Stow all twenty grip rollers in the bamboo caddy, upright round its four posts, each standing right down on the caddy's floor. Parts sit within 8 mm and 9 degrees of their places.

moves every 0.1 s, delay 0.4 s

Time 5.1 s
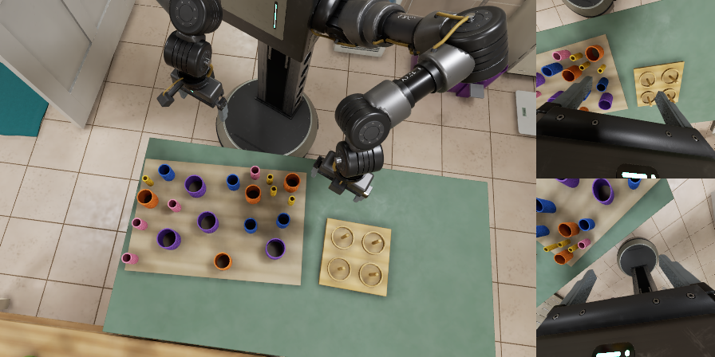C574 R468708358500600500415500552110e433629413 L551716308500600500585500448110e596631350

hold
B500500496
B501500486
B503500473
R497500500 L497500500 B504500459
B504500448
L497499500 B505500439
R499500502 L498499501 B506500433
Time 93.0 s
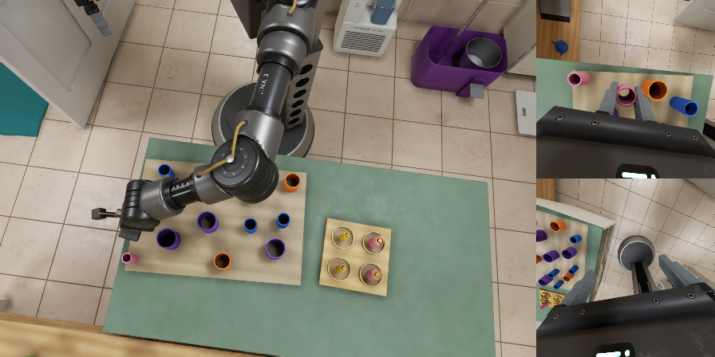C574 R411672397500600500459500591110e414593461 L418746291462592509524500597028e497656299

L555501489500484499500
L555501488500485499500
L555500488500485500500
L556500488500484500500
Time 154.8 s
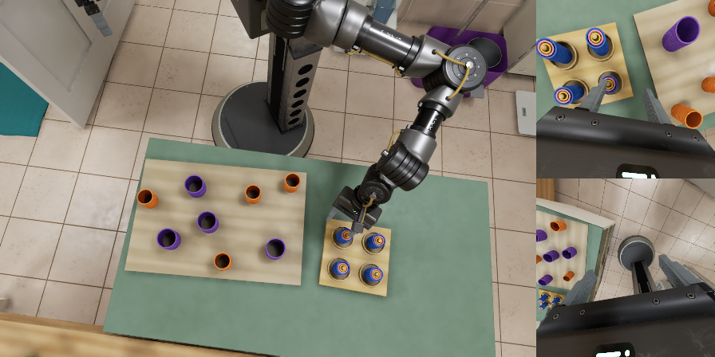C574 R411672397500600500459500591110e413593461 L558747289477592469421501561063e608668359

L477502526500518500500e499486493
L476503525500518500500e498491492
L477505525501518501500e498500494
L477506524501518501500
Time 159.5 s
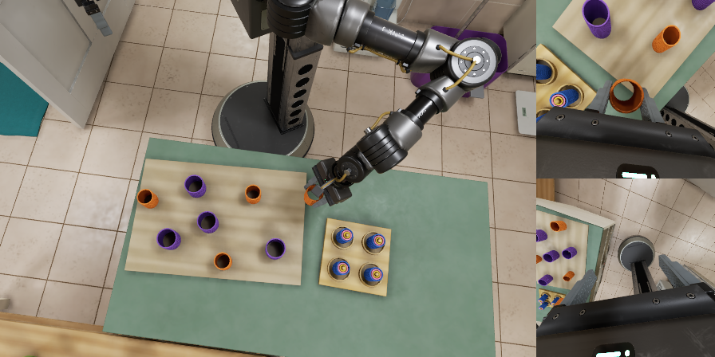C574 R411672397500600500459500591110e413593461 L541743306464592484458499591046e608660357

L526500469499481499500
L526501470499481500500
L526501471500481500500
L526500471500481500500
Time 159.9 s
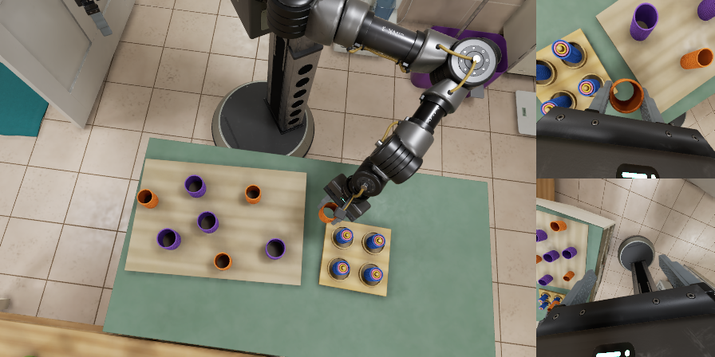C574 R411672397500600500459500591110e414593461 L552743294470592475435499576046e608660357

L526500470500480499500e494505487
L526500470499481499500
L526500470499481499500
L526500470500481499500
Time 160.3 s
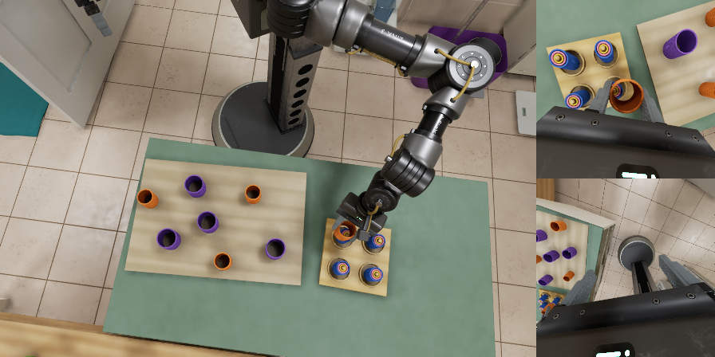C574 R411672397500600500459500591110e413593461 L562744281478592468417499556046e607661354

L526500471500481500500
L524500474500481500500
L521500477499481499500e490506483
L516500483499483499500
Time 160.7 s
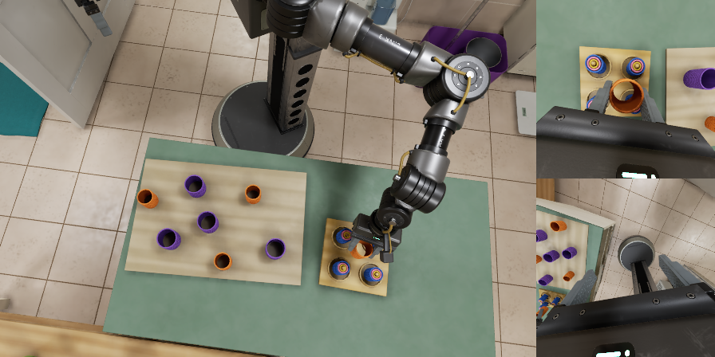C574 R411672397500600500459500591110e413593461 L573744268488592463405500531046e604662349

L512500488500487500500
L506499494500493500500
hold
hold
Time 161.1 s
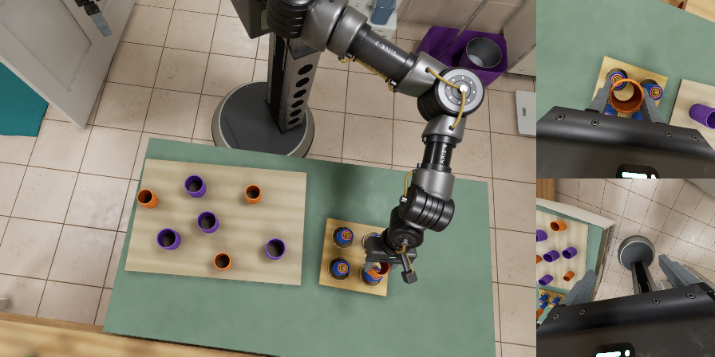C574 R411672397500600500459500591110e413593461 L583744257498592461400500504046e600663341

hold
hold
L500508501
L500516500
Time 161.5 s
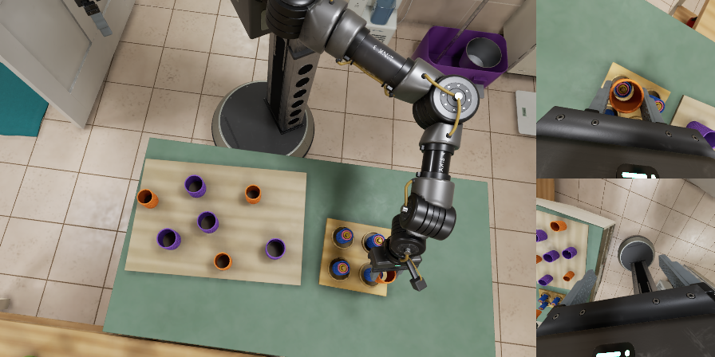C574 R411672397500600500459500591110e413593461 L586744254503592461400500492046e598664338

L500518500
L500516500
L500517501
L500520501
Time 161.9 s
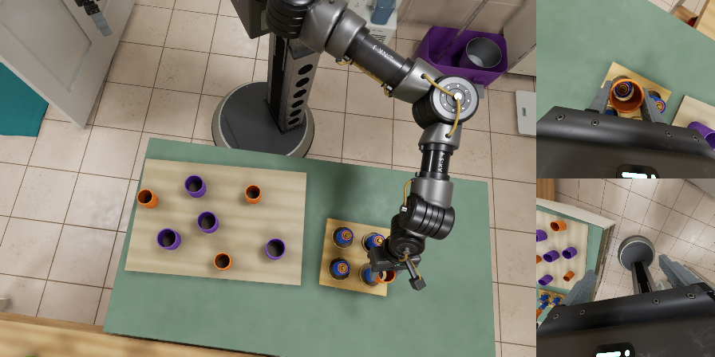C574 R411672397500600500459500591110e413593461 L586746254503592461400500492046e598664338

L500525501
L500529500e495517498
L500524500e495517497
L500516500
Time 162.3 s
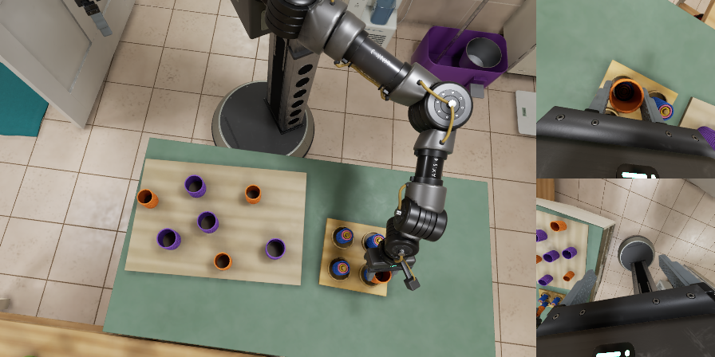C574 R411672397500600500459500591110e413593461 L586753254503592461400500492046e597667337

L500507501
hold
hold
hold
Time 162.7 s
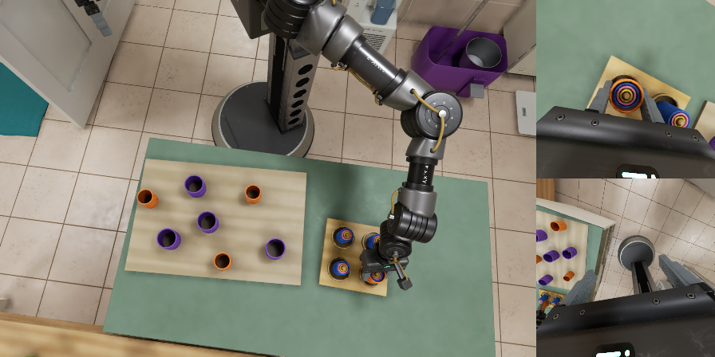C574 R411672397500600500459500591110e413593461 L586764254503592461400500492046e595674336

hold
L500500500500500500514
L500500500500500500512
hold
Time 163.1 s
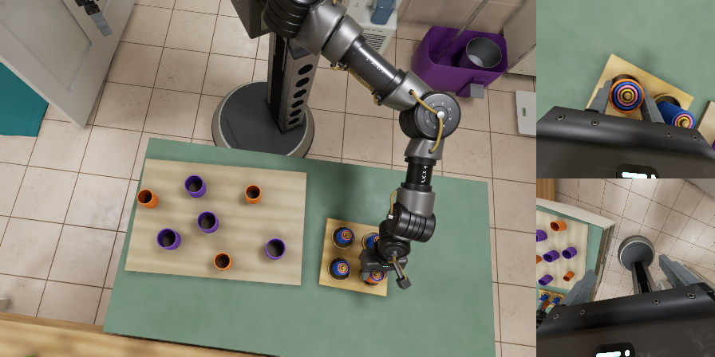C574 R411672397500600500459500591110e413593461 L586765254503592461400500492046e595675336

hold
hold
hold
hold
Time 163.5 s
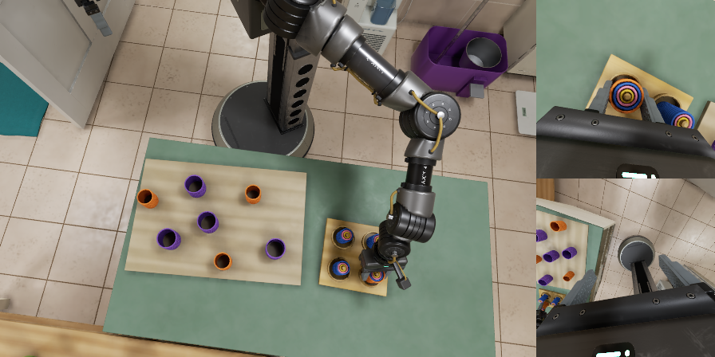C574 R411672397500600500459500591110e413593461 L586765254503592461400500492053e595675336

hold
L500492500
L500484500
L500477501
L499473501
L496471503
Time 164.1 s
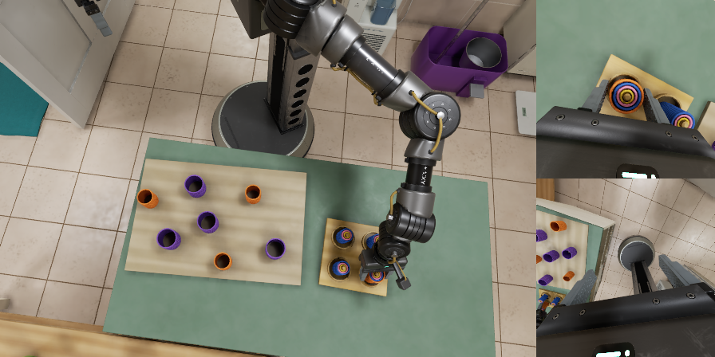C574 R411672397500600500459500591110e413593461 L586765254503592461400500492058e595675336

L492471506500501500505e506489506
L484478511500504500500
L477486515500509500500
L472494517500514500500
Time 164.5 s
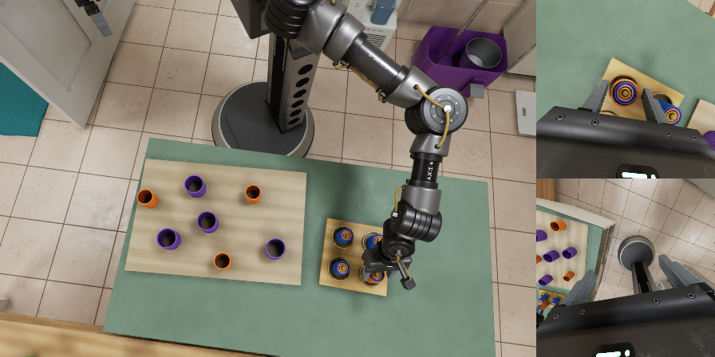C574 R411672397500600500459500591110e413593461 L586757254503592461400500492058e596670337

L471498517500518500500
L471501518500519500500
L470501519501519500500e504500507
L470501519501519500500
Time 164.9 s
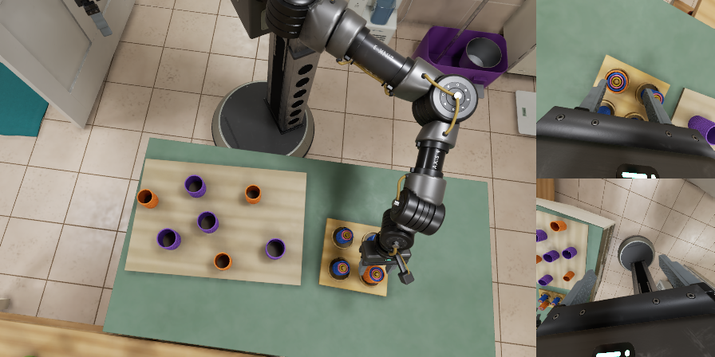C574 R411672397500600500459500591110e413593461 L580747258501592461400500498063e599666341

L471500519500520501500
L471500519500520501500
L471500519500519501500
L470501520500519500500e500501500
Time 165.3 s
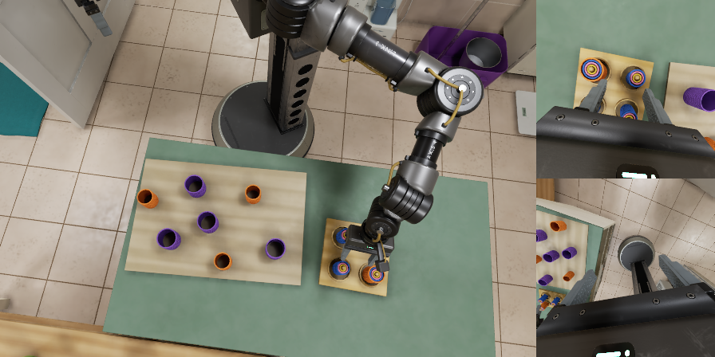C574 R411672397500600500459500591110e413593461 L568747266491592462403501524063e601664344

L470501520500519500500e500502500
L471501519500519500500e499500498
L471500519501520500500e497497494
L471500519501520500500e497499494
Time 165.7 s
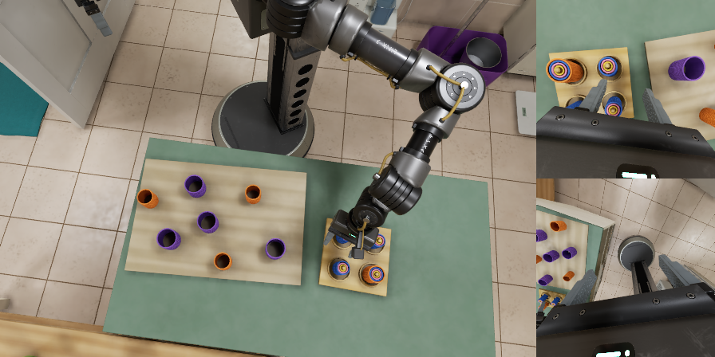C574 R411672397500600500459500591110e413593461 L556747273481592466413500550063e602663345

L471500519500519501500
L471501520500519501500
L472501520500519500500
L472500520500519500500
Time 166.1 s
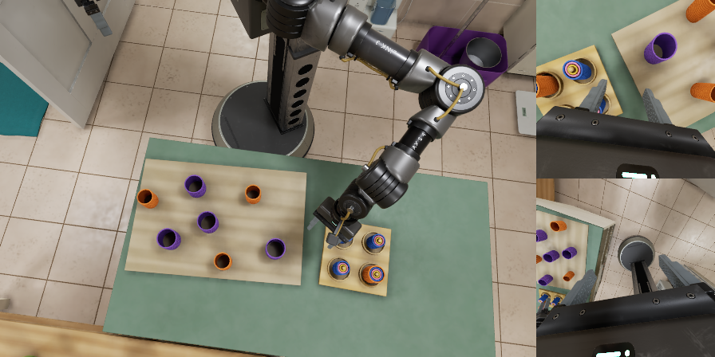C574 R411672397500600500459500591110e413593461 L544748282473592473430500572063e602663344

L472500520501519500500e492499487
L472500520501519500500e490500485
L471501520500519500500e489500484
L472501520500519500500e489499484
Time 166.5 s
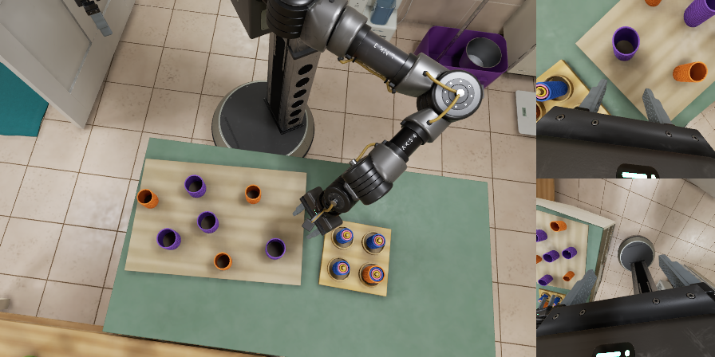C574 R411672397500600500459500591110e413593461 L532748290466592481453500588063e600663341

L472502520500519500500e485501481
L473504520501519500500e485500481
L473505520501519501500e481501479
L474508519500519501500e480502479
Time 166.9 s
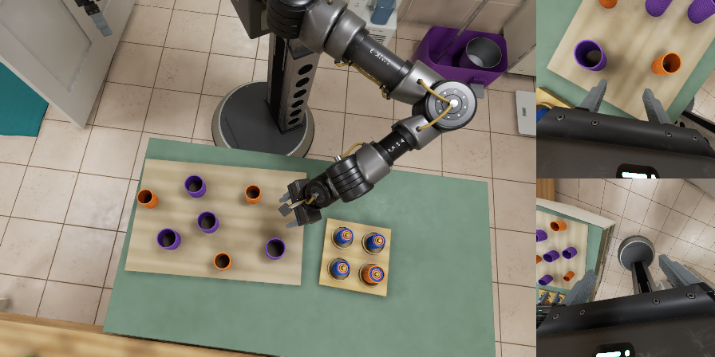C574 R411672397500600500459500591110e414593461 L521748298462592491478500598063e596663335

L474509519500519500500
L477509518500519500500
L480508516500519500500
L486507512500516500500
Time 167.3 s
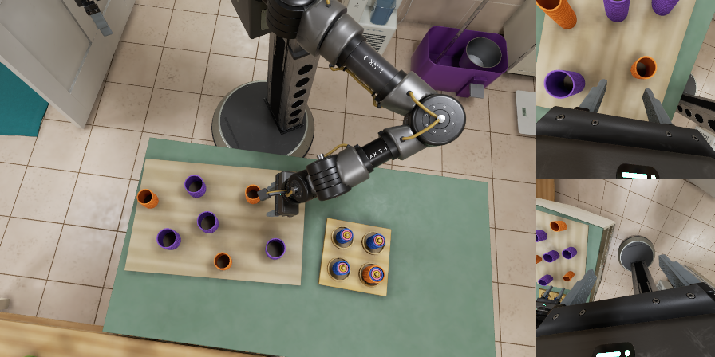C574 R411672397500600500459500591110e413593461 L509750306461592502505500600063e589663327

L490505508500513500500
L495503504
hold
hold
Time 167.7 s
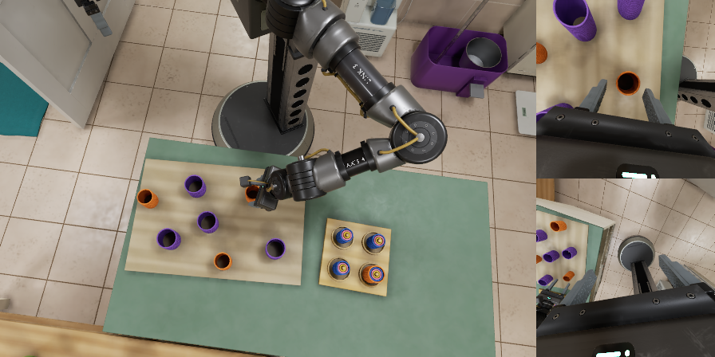C574 R411672397500600500459500591110e413593461 L500754314463592512532500595063e579662318

L500499501500500500500
hold
L500507500
L500520499
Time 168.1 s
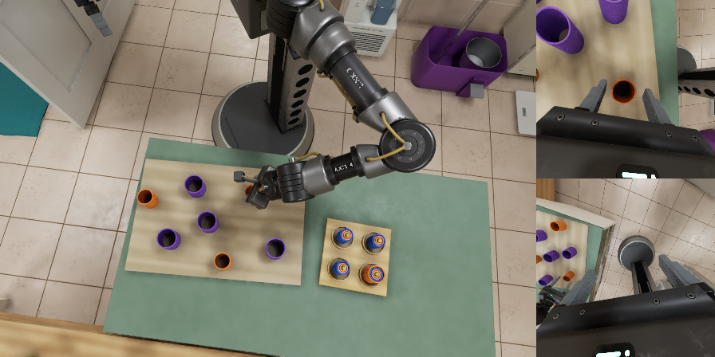C574 R411672397500600500459500591110e413593461 L497755316465592517543500590063e575662314

L500527500e485496489
L501527500e481494487
L501519500e485495490
hold
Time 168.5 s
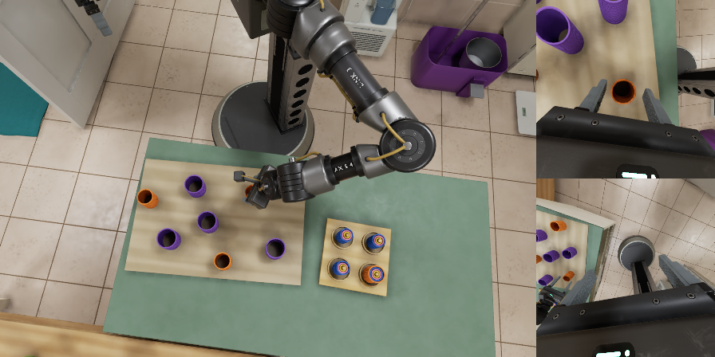C574 R411672397500600500459500591110e413593461 L497756316465592517543500590063e574662314

L500501501
hold
L500500501500500500474
L500500500
